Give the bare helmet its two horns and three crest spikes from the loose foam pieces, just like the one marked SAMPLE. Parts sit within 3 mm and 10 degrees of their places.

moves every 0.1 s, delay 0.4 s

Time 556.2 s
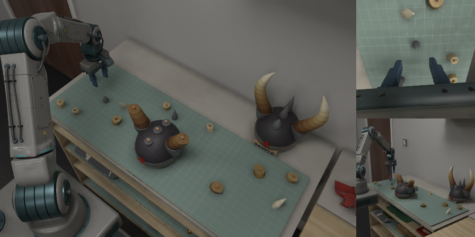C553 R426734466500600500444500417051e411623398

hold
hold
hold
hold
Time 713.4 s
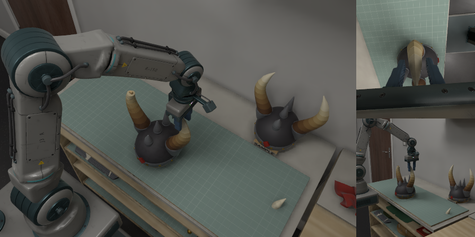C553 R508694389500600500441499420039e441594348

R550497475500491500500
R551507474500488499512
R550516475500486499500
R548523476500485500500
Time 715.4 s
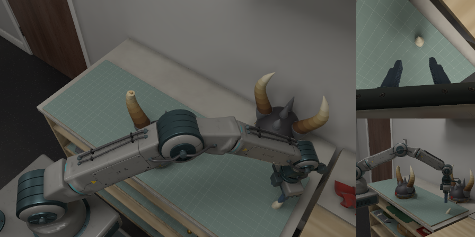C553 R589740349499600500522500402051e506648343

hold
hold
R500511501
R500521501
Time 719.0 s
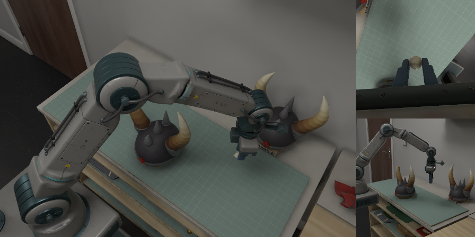C553 R549704373501600500494500400024e468607353

R457469525500508501500
R456473525500509500500
R454477526500509500500
R453482528500509501500
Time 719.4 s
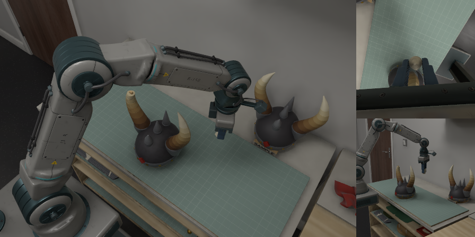C553 R530687383500600500480500402024e453599351

R451488528500509501500
R451494529500509501500
R450500529501508500500
R450506529501508500500
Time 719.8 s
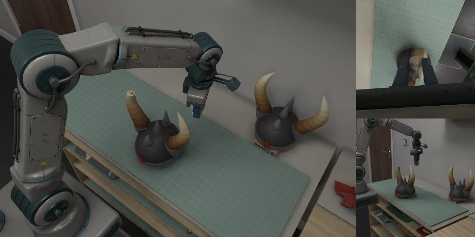C553 R511678394500600500467500406024e440594347

R451511528500509501500
R452515527500509501500
R458518524500509501500
R464520520500509500500
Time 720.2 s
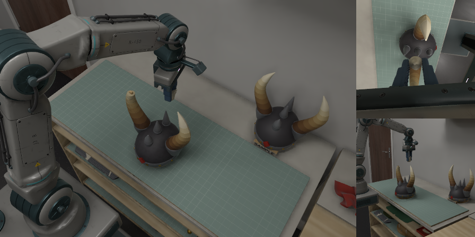C553 R493677405501600500457500410024e433592344

R475519514500507500500
R486516509501505500500
R494509504
hold
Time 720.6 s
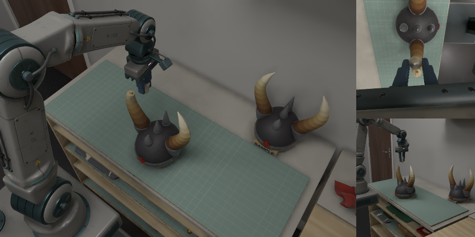C553 R474683415500600499445500416024e430592347

hold
hold
R500500501
R498501502
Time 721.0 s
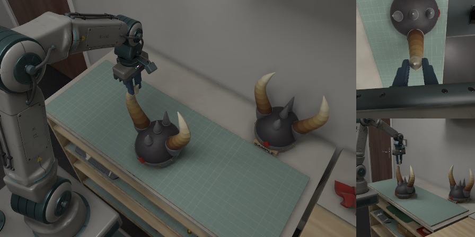C553 R468689418500600500440500420024e429592348

R496501503
R495501503499500500500
R496501504
R496502504
R496502503500500501500
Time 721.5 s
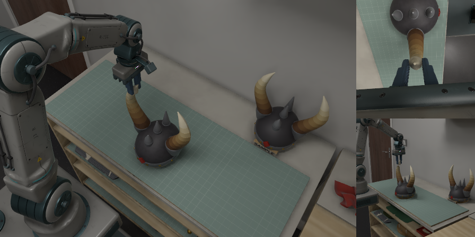C553 R468689419500600500440500420024e429592349

R496502502
R498503502
R499503501
R500504501
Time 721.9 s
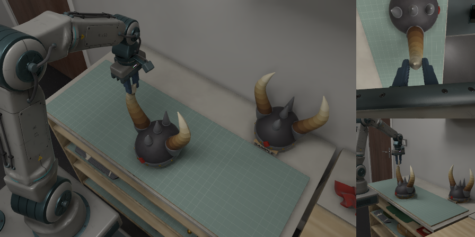C553 R466689420500600499440499420024e429593350

R500505500
R500506500
R500506499
R500506499
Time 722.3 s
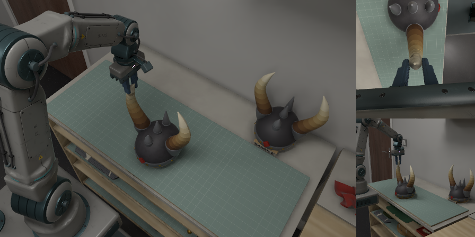C553 R465691421499600499440499420024e430593351

R500506500
R500506500
R500506500
R500500500
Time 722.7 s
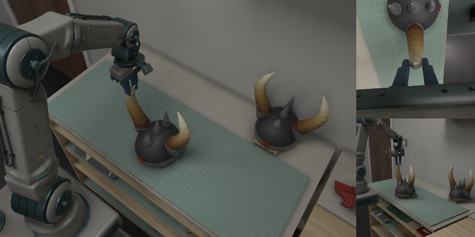C553 R465693421499600499440499420024e430593352

hold
hold
hold
R501501500
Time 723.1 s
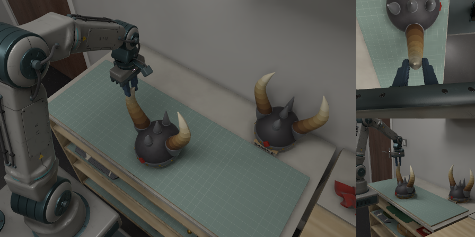C553 R465694421499600500440499420024e430593352

hold
hold
R500501500500500500515
hold
hold
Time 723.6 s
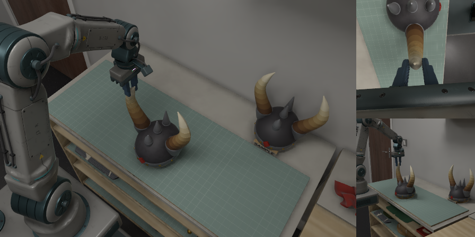C553 R465694421499600499440499420024e430593352

hold
R500498499
R500489499
R499479498
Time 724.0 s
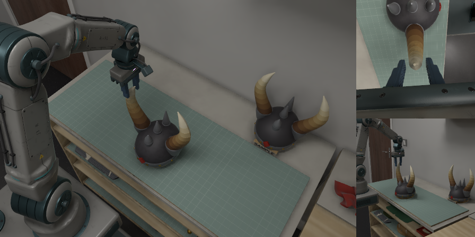C553 R465694421499600499440499420039e430593352

R495468495
R489463489
R480464481
R473470473500500500540
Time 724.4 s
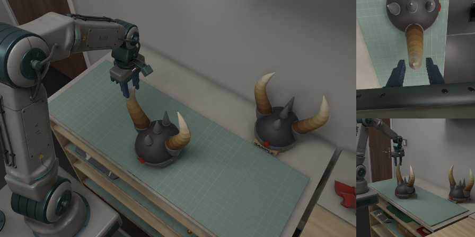C553 R465691421499600499440499420039e429593350

R471477471500500500540
R472483473500500500540
R478488479500500500538
R485492485
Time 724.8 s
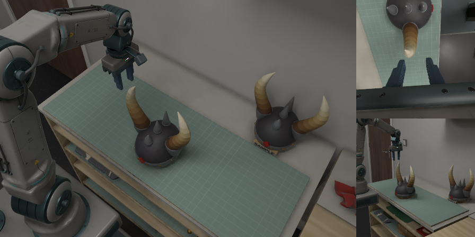C553 R459677415500600500440499420039e424590336

R492496492
R497499497
hold
hold
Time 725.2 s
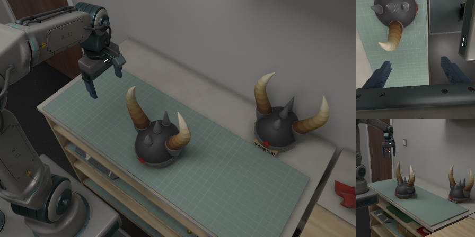C553 R449670405500600501440501420110e420589323

hold
hold
hold
hold
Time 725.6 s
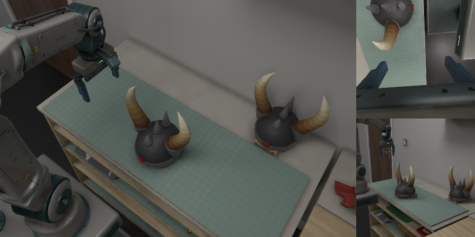C553 R447670403500600500440500420110e419589322

hold
hold
hold
hold
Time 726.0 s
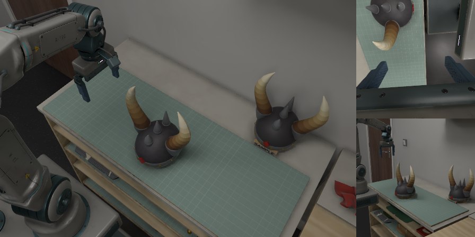C553 R447670403500600500440500420110e419589322

hold
hold
hold
hold
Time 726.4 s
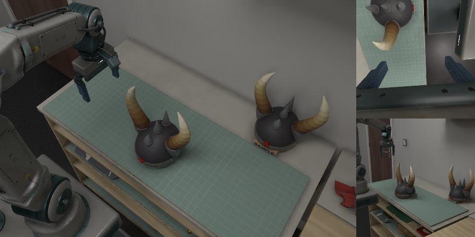C553 R447670404500600500440500420110e420589323

done
